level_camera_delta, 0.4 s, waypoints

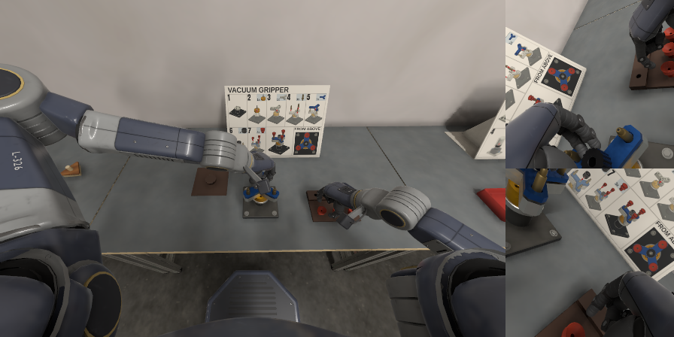R 244 525 246, 0 100 0, -39 0 92, 27, tips 15 18 124, 15 76 126, 6 44 74, -10 40 66, -22 39 59. L 26 448 294, -1 100 0, -74 0 -67, 23, tips 16 -28 124, 24 -67 125, 6 -66 125, -10 -41 57, -21 -40 52. Base. Head 0 52. Camera 590, 0 79 61, 100 0 0

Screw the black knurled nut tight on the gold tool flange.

R500500500500500500499t500500500i500500500m500500500r500500500l500500500 L501500500499560499485t499479493i499511497m500509497r500498498l500499499 B500500500
